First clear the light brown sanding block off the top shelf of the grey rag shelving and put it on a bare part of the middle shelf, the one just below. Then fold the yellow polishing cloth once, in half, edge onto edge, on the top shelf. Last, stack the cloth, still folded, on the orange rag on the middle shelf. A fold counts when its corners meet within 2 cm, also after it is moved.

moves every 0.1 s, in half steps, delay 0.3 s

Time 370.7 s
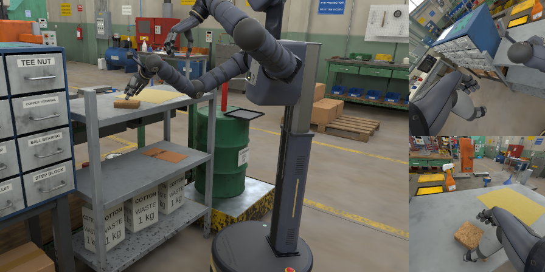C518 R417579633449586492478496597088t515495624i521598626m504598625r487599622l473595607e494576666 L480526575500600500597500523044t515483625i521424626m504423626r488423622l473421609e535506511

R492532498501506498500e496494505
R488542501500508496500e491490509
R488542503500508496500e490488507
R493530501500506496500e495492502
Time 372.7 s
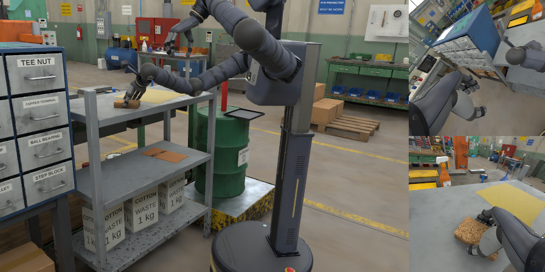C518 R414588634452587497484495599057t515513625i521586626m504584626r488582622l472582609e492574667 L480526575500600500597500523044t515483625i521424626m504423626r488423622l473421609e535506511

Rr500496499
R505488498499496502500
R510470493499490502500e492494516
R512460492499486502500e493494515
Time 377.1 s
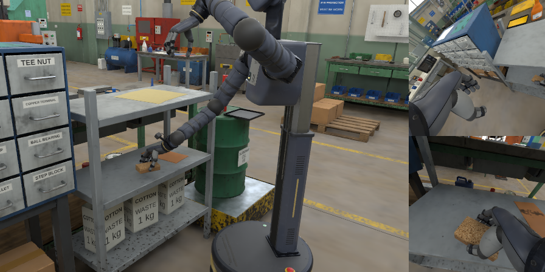C518 R434672647461587471433496574056t515512624i521585625m503582625r487581621l472579609e521605698 L480526575500600500597500523044t515483625i521424626m504423626r488423622l473421609e535506511

R499528502
R501516498
R500504500
hold
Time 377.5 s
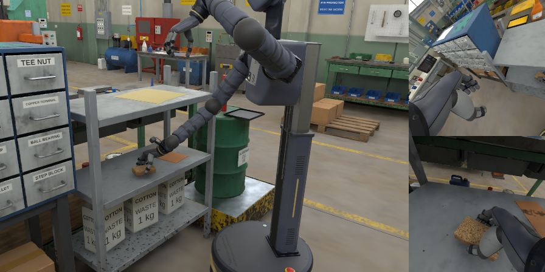C518 R428681655460587472436495576056t515512624i521585625m503582625r487581621l472579609e518604695 L480526575500600500597500523044t515483625i521424626m504423626r488423622l473421609e535506511

hold
hold
R500502500t502531493i500481498m501489497
Rt500511499i500494500m500496499r500499500
Rt500499500i500501500m500501500r500501500l500501500
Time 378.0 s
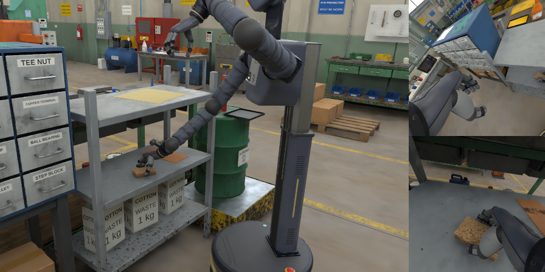C518 R428683655460587472436495576057t515512624i521585625m503583625r487581621l472579609e518604694 L480526575500600500597500523044t515483625i521424626m504423626r488423622l473421609e535506511

Rt500498500i500502500m500502500r500503500l500503500
Rt500498500i500503500m500503500r500504500l500504500
Rt500497500i500504500m500504500r500505500l500505500
Rt500488499i500511500m500511500r500513500l500512498
Rt500488500i500510500r500517500l500513497
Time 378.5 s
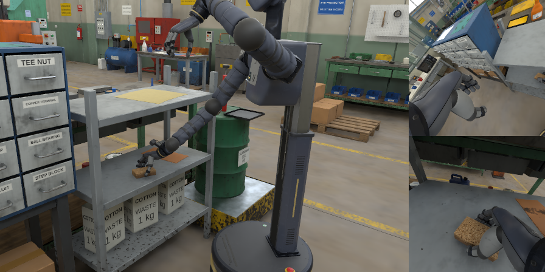C518 R428683655460588472436495576062t515509624i521587625m503584625r487582621l472581609e518604693 L480526575500600500597500523044t515483625i521424626m504423626r488423622l473421609e535506511

Rt500492500i500504500r500515499
Rt500498500i500498500m501501500r500503500l500503499
Rt500501500r500497500
Rr500495501
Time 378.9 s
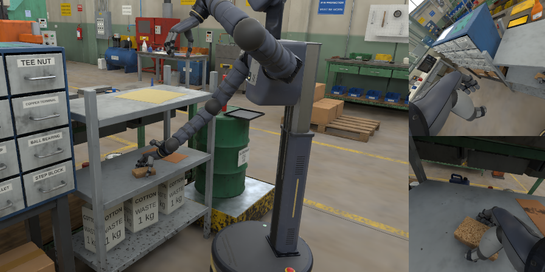C518 R428683655460588472436495576084t515498624i521598625m503595625r487598621l472595607e518604693 L480526575500600500597500523044t515483625i521424626m504423626r488423622l473421609e535506511

hold
hold
R507474499
R518448495t500506500i500497500m500496500r500497500l500490503
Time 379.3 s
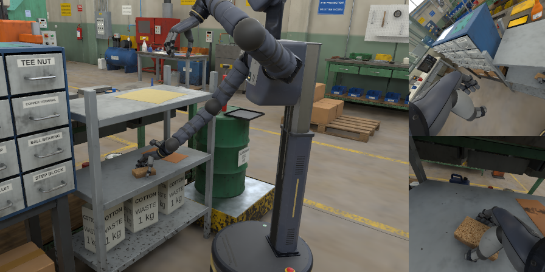C518 R428683655460588472436495576082t515498624i521595626m504595625r487597622l472596606e518604693 L480526575500600500597500523044t515483625i521424626m504423626r488423622l473421609e535506511

R532438488500498500500t500514500i500489500m500488500r500489500l500488503
R544440481503494499500t500513500i500489500m500488500r500489500l500490502e516502542
R563448469507492499500t500512500i500489500m500488500r500489500l500494500e517502534
R579458457510488498500t500504500i500491500m500495500r500490500l500495500
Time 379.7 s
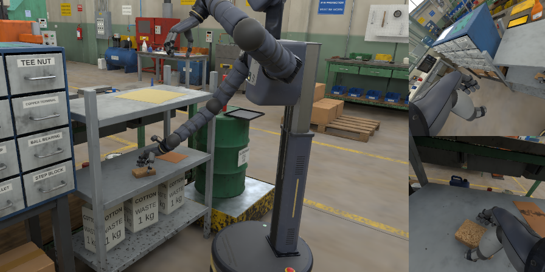C518 R431676654460588472436495576076t515502624i521593626m504592625r488594622l472590608e519604698 L480526575500600500597500523044t515483625i521424626m504423626r488423622l473421609e535506511

R586462452512486499500t500503500i500495500m500495500r500495500l500496500
R589464451512486499500t500503500i500497500r500496500
R588464452512486497500i500498500m500498500e520510500
R588462452512484497500t501513499i500492499m500496499e512508497
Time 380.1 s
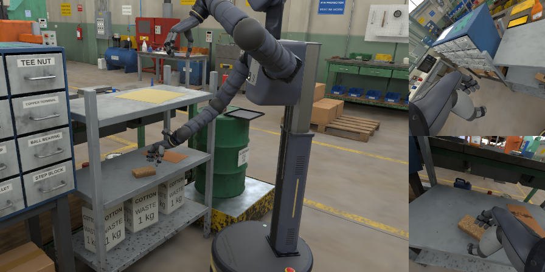C518 R445665646463589475430491571050t515514624i521578626m504580625r488579622l472581609e524605705 L480526575500600500597500523044t515483625i521424626m504423626r488423622l473421609e535506511

R584458457517482497500t500502500i500498500m500499500e510506493
R575454462522478495500t500498500i500502500e502504490
R549448479528472493500e484494497
R525452494528470491500
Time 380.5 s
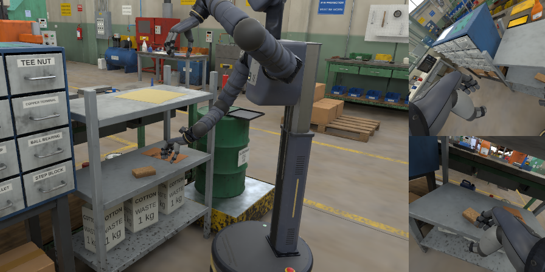C518 R465656636467592480422486562037t515522624i521573625m504575625r488577622l472579609e529608706 L480526575500600500597500523044t515483625i521424626m504423626r488423622l473421609e535506511

R508472502519480493500
R499490502508494497500
hold
hold
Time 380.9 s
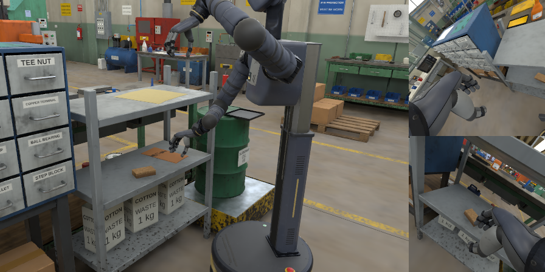C518 R475646633475596492411480542043t515518624i521576625m504576625r488577622l472579609e527607705 L480526575500600500597500523044t515483625i521424626m504423626r488423622l473421609e535506511

hold
R500494500e499492502 L500494500e500494500
R500482500e499480502 L500482500e500482500
R500470500e500468500 L500470500e500470500
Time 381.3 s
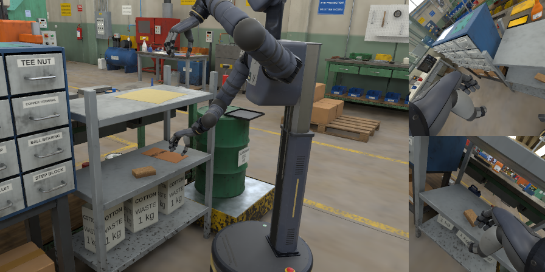C518 R475646633475597494411480541044t515518624i521576625m504576625r488577622l472579609e526606705 L480526575500600500597500523044t515483625i521424626m504423626r488423622l473421609e535506511

R500460500e500462500 L502458501e500460500
R500450500e499458502 L502450501e499454502
R500448500e499458502 L500448500e499454502
R499454502e499458502 L500454500e500458500
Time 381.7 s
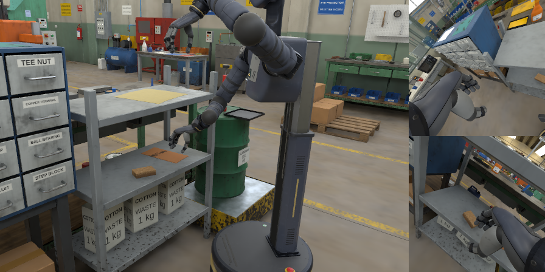C518 R475641633475597494411480541044t515518624i521576625m504576625r488577622l472579609e525602705 L480521575500600500597500523044t515483625i521424626m504423626r488423622l473421609e535502511

R500460500e500460500 L500460500e500460500
R500460500e500460500 L500460500e500460500
R502462501e502460501 L500462500e500460500
R502462501e502460501 L502462501e500460500
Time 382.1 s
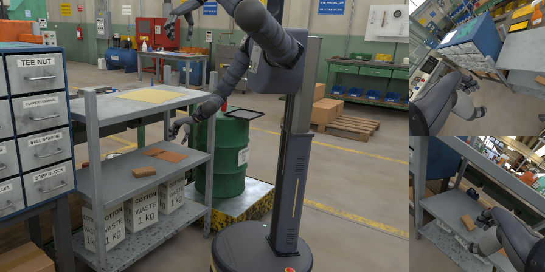C518 R475630633475597494411480541044t515518624i521576625m504576625r488577622l472579609e525593705 L480510575500600500597500523044t515483625i521424626m504423626r488423622l473421609e535492512

R500460500e500460500 L502460501e500460500
R500460500e500460500 L500460500e500460500
R500458500e500460500 L500458500e500460500
R500462500e500460500 L500462500e500460500
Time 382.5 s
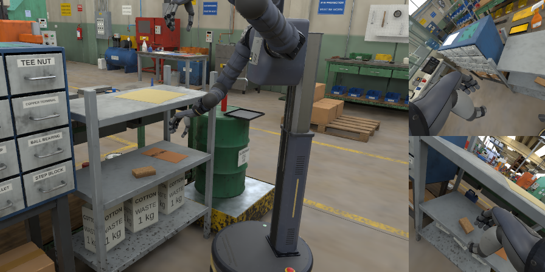C518 R475621633475597494411480541044t515518624i521576625m504576625r488577622l472579609e525584705 L480502575500600500597500523044t515483625i521424626m504423626r488423622l473421609e535483512

R500462500e500460500 L500460500e500460500
R500460500e500460500 L500460500e500460500
R500462500e500460500 L500462500e500462500
R500470500e502460501 L500470500e501464498
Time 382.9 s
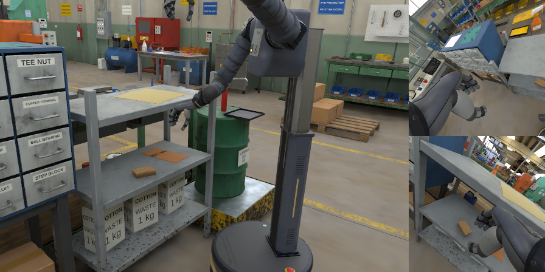C518 R475613633475597494411480541044t515518624i521576625m504576625r488577622l472579609e525576705 L480493575500600500597500523044t515483625i521424626m504423626r488423622l473421609e535474512

R500482500e502472501 L500482500e502476496
hold
L500500500
hold
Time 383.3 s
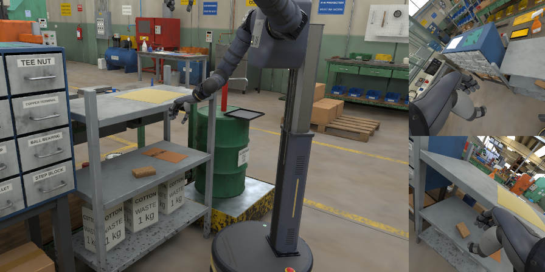C518 R475605633475597494411480541044t515518624i521576625m504576625r488577622l472579609e525567705 L480485575500600500597500523044t515483625i521424626m504423626r488423622l473421609e535466511

hold
hold
R506470507506500505500 L492522523500508500500
R509440513513502510500 L479548545501518498500
R510424516518504513500 L471564559499524497500
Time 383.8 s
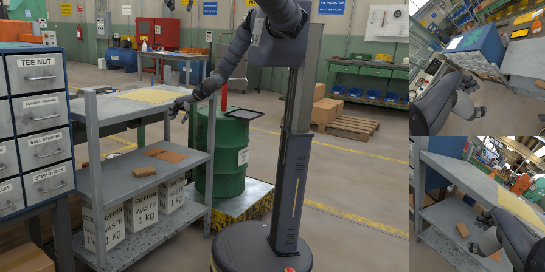C518 R475605633475597494411480541044t515518624i521576625m504576625r488577622l472579609e525565705 L480485575500600500597500523044t515483625i521424626m504423626r488423622l473421609e535465511

R509418519520504514500e497502483 L467570566499526497500
R508418530520506514500e519512487 L468572569499526497500
R509424542517506510500e536518494 L471572568501526498500
R504438559513506506500e545518512 L472570566501526498500
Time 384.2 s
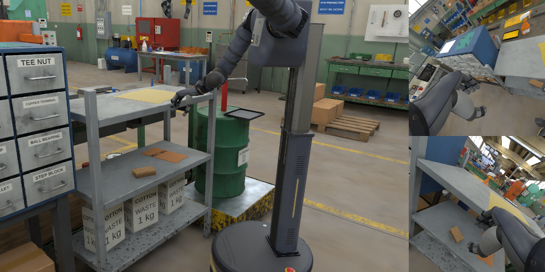C518 R476594636469595502413471540044t515518624i521576625m504576625r488577622l472579609e524565704 L476494583501600500599499512044t515483625i521424626m504423626r488423622l473421609e530468514

R498454576508508502500e555518525 L472572566501526498500
R490472588502508496500e566516535 L470572570501524498500
R487484591497506492500e572514535 L470572570501524498500
R488490593496506489500e574510530 L471572568501524498500
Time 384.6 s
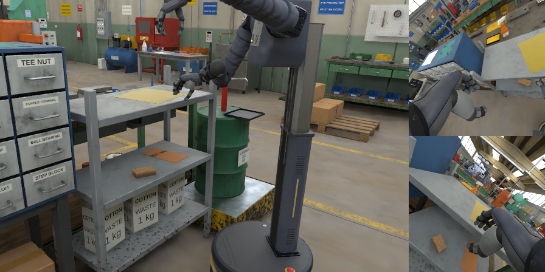C518 R477578645463592515417460539044t515518624i521576625m504576625r488577622l472579609e530568704 L470510598504600499600496492044t515483625i521424626m504423626r488423622l473421609e519475521

R490494592496506489500e574508521 L474574567499522497500
R493496592494506489500e561502526 L478574567501520498500
R495500592492506488500 L478574567500520500500
R497504593493504486500 L478574567500518500500
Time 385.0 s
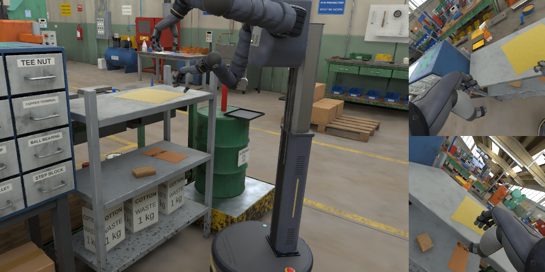C518 R475573665469594516417465544044t515518624i521576625m504576625r488577622l472579609e545571711 L463526613506600498596494473044t515483625i521424626m504423626r488423622l473421609e510483530

R499506594492504483500 L479574570500518500500
R503510594489504482500 L482574569500516500500e479536556
R506512593488502479500e530470560 L482574569502514501500e481536561
R508514592488500479500e529456566 L484572568502514501500
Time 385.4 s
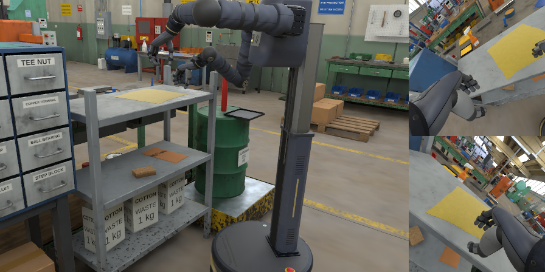C518 R475573685479597512416476548044t515518624i521576625m504576625r488577622l472579609e555569720 L458542628507600497591493459044t515483625i521424626m504423626r488423622l473421609e503492542

R507516589489500480500e527454561 L484574568500514500500
R507516580489502482500e522468543 L484576568500514500500
R506512564491502485500 L484574568500514500500
R503506537495500491500 L486566560500512500500e505558566
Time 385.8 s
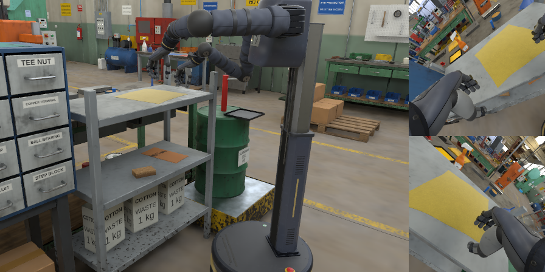C518 R476576705495600503414494551044t515518624i521576625m504576625r488577622l472579609e561562733 L454559643507600496585492448044t515483625i521424626m504423626r488423622l473421609e499500556

L489554548502508501500e512564556
R501500498 L493530525502504501500e510542531
L497508505e504516511
L501500498
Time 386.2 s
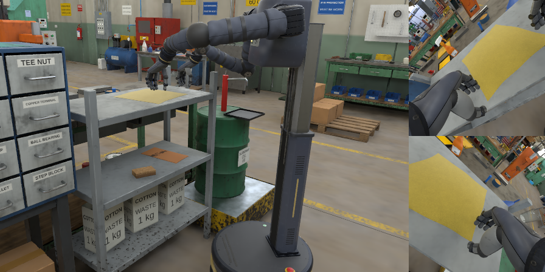C518 R478579719506600496414507551044t515518624i521576625m504576625r488577622l472579609e565557740 L451575658507600494579491440044t515483625i521424626m504423626r488423622l473421609e498511572

hold
R502504501 L500504500
R503522497499500497500 L499520497
R507538494 L501538494
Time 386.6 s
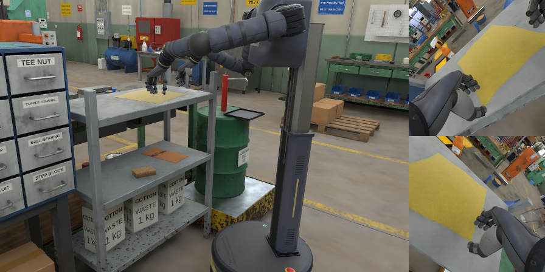C518 R478579719506600496414507551044t515518624i521576625m504576625r488577622l472579609e565557740 L450579661507600495578492438044t515483625i521424626m504423626r488423622l473421609e500517576

R507542494 L501542494500498500500e510532502
R504536495 L500538496e513536506
R502528496 L501528498e511528505
R501520498 L501520498
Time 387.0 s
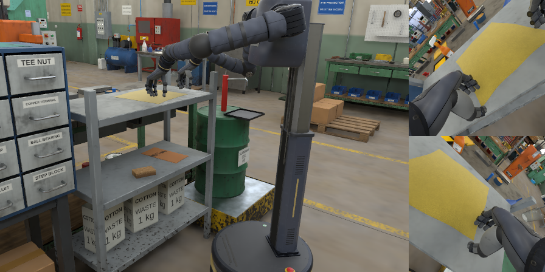C518 R479584718507600496414508551044t515518624i521576625m504576625r488577622l472579609e567557739 L450583661507600495578492438044t515483625i521424626m504423626r488423622l473421609e500519576

R500510500
R502510501499500497500 L501510498498500499500
Ri501500500m500501500
hold
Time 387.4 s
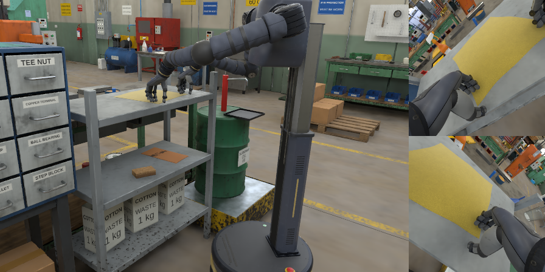C518 R479589718506600496414507551043t515518624i520576625m504575625r488577622l472579609e570558738 L450589660506600495579492439044t515483625i521424625m504424625r488423622l473421609e502525577

R502508496 L500508496
R504508471497504497500m499502501 L494508480499506497500
R509508447497510497500 L485508460499510497500i500499500
R512506431499514497500i501500501 L479506446498512499500i500499500
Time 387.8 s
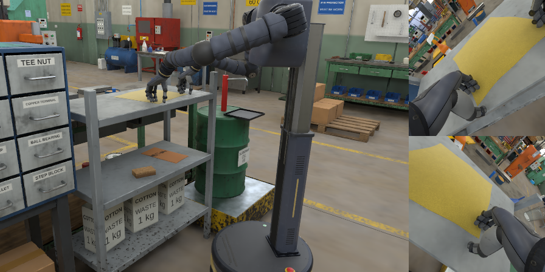C518 R479589718506600496414507551043t515518624i521576625m504576625r488577622l472579609e570558738 L450589660506600496579493439044t515483625i521424625m504424625r488423622l473421609e502525577

R512506426500514496500 L478506442496514498500
R511506428500514496500 L479506444499514497500
R511506437501512498500 L482506452500512500500
R514510456507508510500e506512478 L494508464509508509500
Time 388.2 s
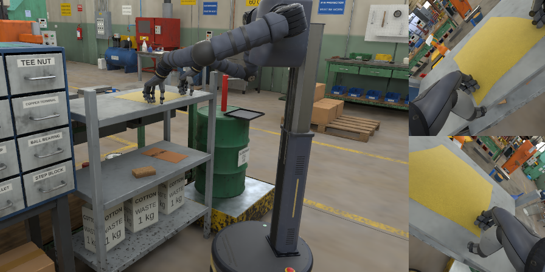C518 R481589707506600495419507558044t515518624i521577625m504577625r488577622l472579609e568563732 L447589653505600495574493433044t515483625i521424625m504424625r488423622l473421609e502525572

R518514475515504520500 L509512476518502517500m499500500
R522516481520500524500 L518514480522500523500
R521516483521500525500 L519516482526500525500
R520516485521500525500m500499500 L518516484527500523500
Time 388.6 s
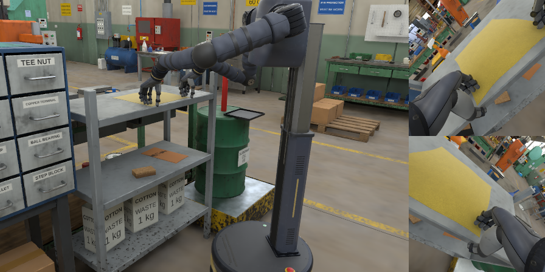C518 R483590696499600500423500564045t515518624i521577626m504577625r488577622l472579609e565568724 L445590644500600500568500427045t515483625i521423625m504423625r488423622l473421609e504526562

R517516488523500526500 L517516486527500523500m500501500
R516516490523500526500i499498499m500498500 L517516488527500523500i500501500
R517516488521500527500 L517516488527500523500
R517516488521500527500m500497500 L515514487527500523500m501502500
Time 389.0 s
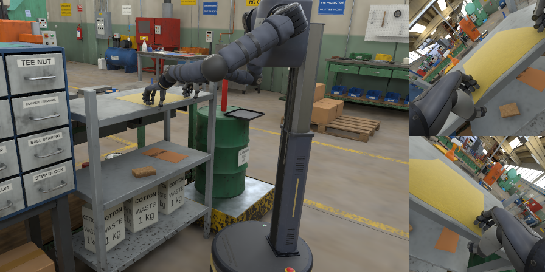C518 R486592693480596517426473562045t515518624i522577626m504578625r488577622l472579609e573567723 L448592642481596519566527430045t515483625i521423625m503422625r488423622l473421609e512535549

R516516490523500526500e513498495 L514514489526500525500m501503500
R516516490523500526500 L514514489526500525500
R513516491522500528500m501496500 L513514491526498525500
R512516492522500528500 L511516490526498525500
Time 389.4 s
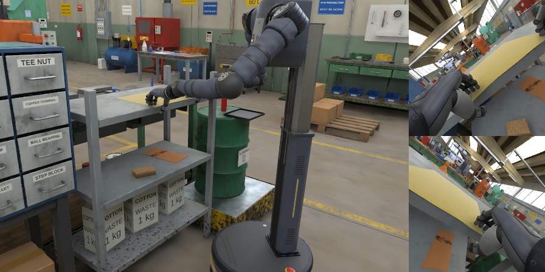C518 R489594691460586533434449555045t515518624i521576625m504578626r488577622l472579609e579567722 L451594640465586538559552438045t515483625i521423625m504423625r488423622l473421609e526549543

R512512492521500525500i500499500m500498499r500498500l500497500 L510512492525500522500t500499500r500503500l500503500
R503500497512500517500t500505500i500498500r500495500l500495500 L503502497516500514500t500494499i500503499r500506500l500506500
R493488506t500503500i500497500m500496499r500496500l500498500 L494490504t500496500i500504500m500504500r500503500l500503500
R483486512t500500501i500500501m500500501r500497500l500497500 L487486514i500501500m500501500r500503500l500503500
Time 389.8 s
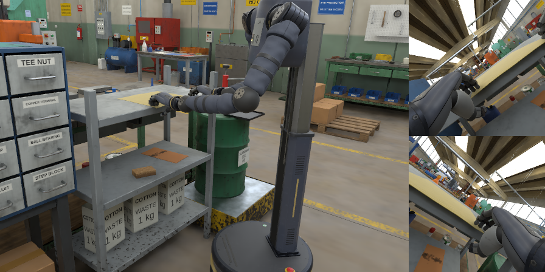C518 R491596690444569547447427544045t515518624i521577625m504578626r488576622l472579609e581567720 L453596639450569553547573450045t515483625i521423625m504423626r488423622l473421609e541561546

R482490516t500504500i500498500m500499500r500498500l500497500 L484486517t500494499i500503500m500502499r500503500l500503500
R488488512t500502500i500497500m500497500r500497500 L490486513t500496500i500505500m500505500
R496484505t500505500i500494500m500495500r500495500l500495500 L496484505t500496500i500504500r500504500l500504500
R500484500t500504500i500495500m500495500 L500484500t500498500i500504500m500504500
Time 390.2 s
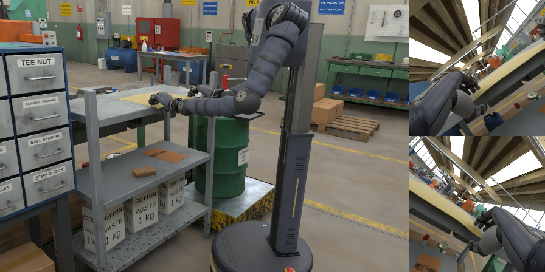C518 R489594691441564549451423541041t515520625i521575626m504575625r488572622l472574609e580567720 L451594640447564556544577453038t515479624i521426625m504426625r488428622l472427609e543564549

R501488498t500504500i500495500m500495500 L502488496t499500500i500501500m499500500r500504500l500504500
R501494498t500501500i500499500m500499500r500497500l500497500 L501494498t500495499i500503499m500501499r500503500l500503500
Rt500505499i500497500m500499500r500497500l500496500 Lt500501500i500499500m500501500r500503500l500503500
Rt500502500i500498500m500498500r500501500l501500500 Lt500497500i500502500
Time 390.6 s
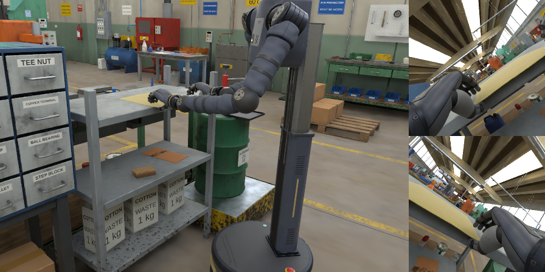C518 R488591692441564549451423541029t515525624i521569625m504570625r488567622l472569609e580567721 L451591641448564556544576453027t515474624i521432625m504431625r488433622l472431609e541563549

Rt500503499i500497499m500498499r500498500l501498500 Lt500499501i500501501m500502501
Rt500501500i500497500m500497500r500499500l500499500 Lt500497500i500503500m500505500
R503500499i500499500m500500501r500496500l500496500 L501500498t500501500i500499500m500501500r500502500l500502500
Rt500505499i500498499m500499500 Lt500495499i500503499m500501499r500503500l500503500
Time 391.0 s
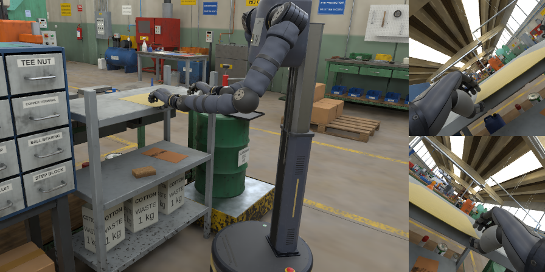C518 R488590692441564549451423541023t515529624i521566625m504567625r488565622l473567609e580567721 L450590641447564556544576453024t515472624i521433625m504432625r488436622l472434609e541563549

Rt500499500i500499500 Lt500498500i500503500m500502500r500499500l501500500
Rt500503500i500498500m500498500r500498500l500498500 Lt500498500i500501500m500501500r500501500l500501500
Rt500499501i500500501m500497500r500502500l500503500 Lt500495499i500502500m500503500r500502500l500502500
Rt500502500m500499500r500499500l500499500 Lt500501500i500499500m500501500l500502500
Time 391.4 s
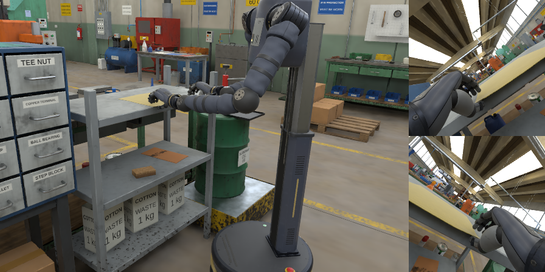C518 R489590692441564549451423541018t515532623i521563625m504566625r488561622l473563609e580567721 L451590641447564556544576453019t515469624i521435625m504435625r488438622l472437609e542563549

Rt500501500i500498500m500497500l500499500 Lt500497500i500502500r500502500l500502500
R501500498t500502500m500499500r500496500l500496500 L503500499t500503501i500499500r500502500
R503502497t500506499i500496499m500498500 L503502497t500497500i500501500m500501500l500501500
Rt500499500i501500500m499500500l500498500 Lt500499500i500502500m500503500
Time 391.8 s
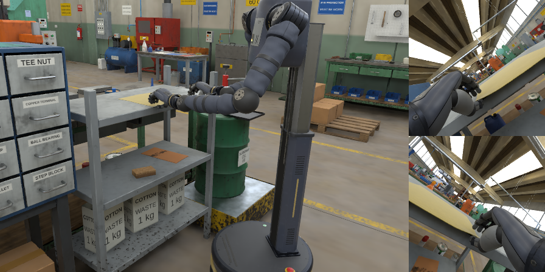C518 R489590692441564549451423541016t515532624i521563626m504563625r488561622l473563609e580567721 L451590641447564556544576453015t515467624i521436625m504437625r488440622l472438609e542563549

R500504500t500502500i500498500m500498500r500498500l500498500 L501502498t500498500i500503500m500504500
Rt499500501m500497500r500496500l500496500 L500502500t500497500i500504500m500505500r500504500l500504500
Rt500503500i500496500m500495500r500494500l500494500 Li500504500m500505500r500505500l500505500
Rt500504500i500496500m500495500r500494499l500494500 Lt500497500i500504500m500505500r500505500l500505500
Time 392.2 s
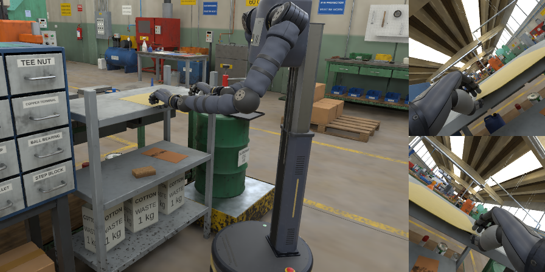C518 R489591692441564549451423541012t515534624i521560625m504562625r488558622l472560609e580567721 L451591641447564556544576453012t515466624i521438625m504439625r488442622l472439609e542563548

Rt500504500i500496500m500495500r500494499l500494500 Lt500497500i500504500m500505500r500505500l500505500
Rt500504500i500495500m500495500r500495500l500495500 Lt500497500i500504500m500505500r500505500l500505500
Rt500504500i500495500m500495500 Lt500497500i500504500m500505500r500505500l500505500
Rt500506500i500494500m500494500 Lt500496500i500505500m500506500l501504500
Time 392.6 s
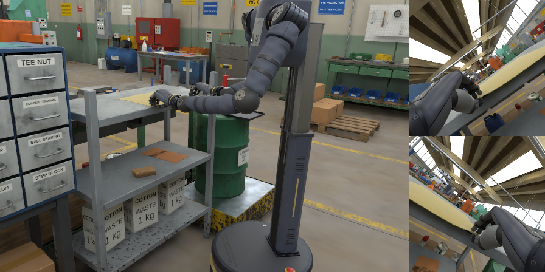C518 R489591692441564549451423541003t515538624i521556625m504556625r488551622l472553610e580567721 L451591641447564556544576453003t515462624i521443625m504445625r488447622l472445609e542563548

Rt500507499i500493498m500493499 Lt500494500i500506500m500506499
Ri499495498m501496498 Lt500492500i500507499m500503499
Rt501513496i499493498m501494497 Lt500494498i500504499m500504498
Rt501518494i499492497m501493497 Lt500489496i499507497m501505497
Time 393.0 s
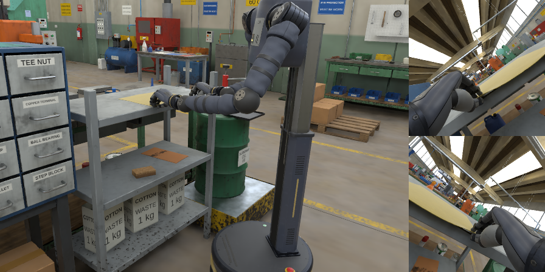C518 R489591692441564549451423541002t515537626i522553626m503554627r487548622l472549610e580567721 L451590641447564556544577453000t515463625i521446626m504449627r488452622l472450609e542563548

Rt502518494i499491497 Lt500483494i499511496m501506497
R500504500 Lt501479494i499511496m501505498
hold
Lm500505498
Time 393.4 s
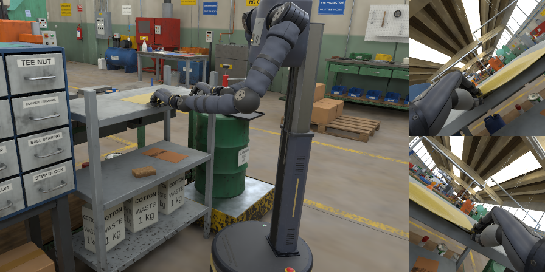C518 R489590692441564549451423541000t515538626i521552626m504553627r487547622l472549610e580567721 L451590641447564556544577454000t515463626i521448626m504452625r488453622l473451609e542563548

hold
hold
hold
hold
hold
